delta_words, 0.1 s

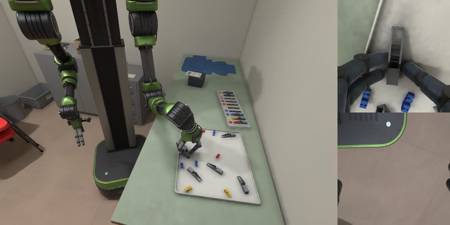R -531 824 777, 7 99 -13, 33 -15 -93, 126, tips 0 -75 146, 12 74 147, -12 74 147. L 108 633 518, -5 100 -1, 98 6 17, 21, tips 0 20 146, 12 -18 146, -12 -18 147. Base. Camera 1476, 2 62 79, 100 -3 0

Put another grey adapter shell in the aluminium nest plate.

R right 0 tipaway 0t500500500i500500500m500500500 L right 0 close 6t500495500i500504500m500505500 B500500500
